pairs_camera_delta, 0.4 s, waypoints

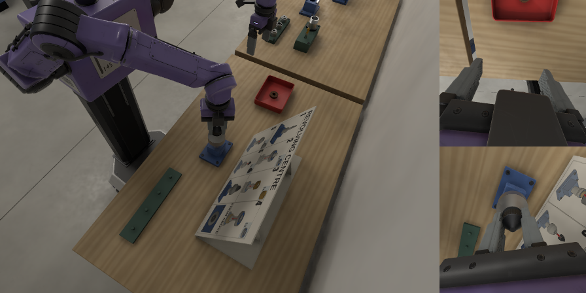R -9 -55 818, -3 52 85, 100 -4 6, 29. L 143 -378 950, -3 52 85, -60 68 -43, 94. Base. Camera 809, 3 -52 -85

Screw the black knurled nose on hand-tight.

R: position x=+0 y=+1 z=+1 rotation rx=+1.2 ry=-21.5 rz=-35.3 grip=+12 | L: position x=+0 y=+0 z=+0 | base forward=+0 left=+0 turn_left=+0.0
